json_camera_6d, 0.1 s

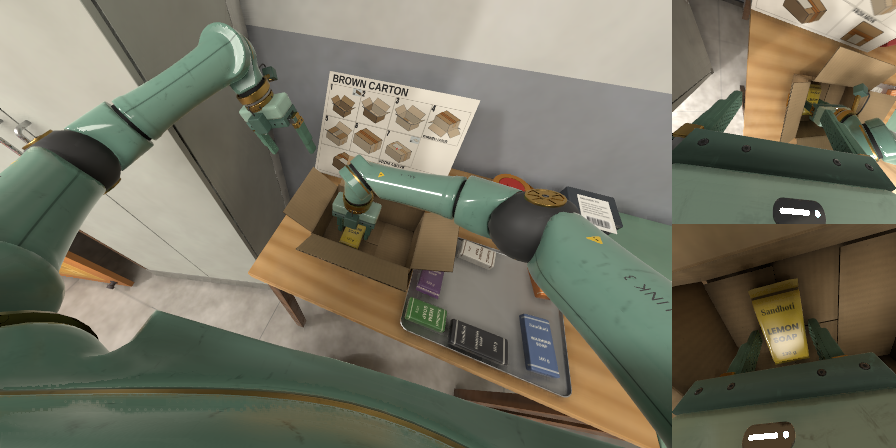R 50 19 654, 0 55 83, 92 32 -21, 65. L -109 -186 566, 37 52 77, 85 14 -50, 110. Base. Camera 584, 0 -56 -83
{"right": {"position": [0.050, 0.019, 0.654], "rotation": [0.382, -0.769, 0.513, 0.924, 0.319, -0.210], "gripper": 0.065}, "left": {"position": [-0.109, -0.186, 0.566], "rotation": [0.372, -0.842, 0.391, 0.852, 0.142, -0.504], "gripper": 0.110}, "base": [0.000, 0.000, 0.000]}

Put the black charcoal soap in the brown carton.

{"right": {"position": [0.051, 0.012, 0.645], "rotation": [0.382, -0.768, 0.514, 0.924, 0.318, -0.211], "gripper": 0.065}, "left": {"position": [-0.109, -0.186, 0.566], "rotation": [0.372, -0.842, 0.391, 0.852, 0.142, -0.503], "gripper": 0.110}, "base": [0.000, 0.000, 0.000]}
